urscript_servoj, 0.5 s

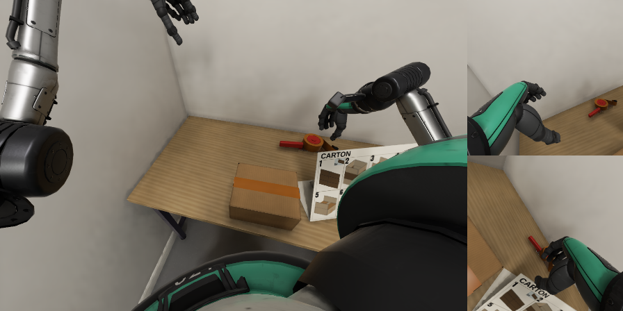R joints -25 47 47 132 49 -93 15, 322 -468 1144, -7 -11 -99, 97 -25 -4, 40, tips 15 19 124, 21 74 126, 4 75 125, -13 75 122, -28 77 110. L joints 81 -6 -23 56 57 -78 6, 587 -116 1392, -6 -50 -86, -74 60 -29, 85, tips 15 3 124, 21 -97 125, 4 -97 125, -12 -97 122, -27 -96 106. Torso joints 419. Base. Camera 75 -31 1476, 61 -26 -75, -39 -92 0
servoj([-0.4411, 0.8247, 0.8254, 2.3109, 0.8508, -1.6217, 0.2575]) # right
rq_move(148) # right
set_thumb([0.015, 0.019, 0.124]) # right
set_index([0.021, 0.074, 0.126]) # right
set_middle([0.004, 0.075, 0.125]) # right
set_ring([-0.013, 0.075, 0.122]) # right
set_little([-0.028, 0.077, 0.110]) # right
servoj([1.4148, -0.1104, -0.4093, 0.9783, 0.9957, -1.3643, 0.0981]) # left
rq_move(29) # left
set_thumb([0.015, 0.003, 0.124]) # left
set_index([0.021, -0.097, 0.125]) # left
set_middle([0.004, -0.097, 0.125]) # left
set_ring([-0.012, -0.097, 0.122]) # left
set_little([-0.027, -0.096, 0.106]) # left
set_torso([0.419])
set_base([0.000, 0.000, 0.0000])

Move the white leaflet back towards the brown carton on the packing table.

halt
